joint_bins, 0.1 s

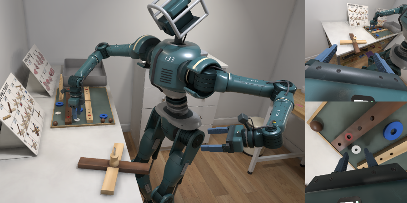R joints 62 67 -88 100 -105 68 78, 409 -361 46, 0 0 -100, -68 -74 0, 48. L joints 89 136 -100 113 -24 77 -96, 209 426 302, 49 -79 -38, -85 -53 0, 110. Torso joints 461. Base. Camera 837 882 796, -55 -71 -44, -81 58 10

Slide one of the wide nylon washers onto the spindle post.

126 126 127 125 127 125 128 110 128 128 128 128 128 128 128 255 128 128 128 128
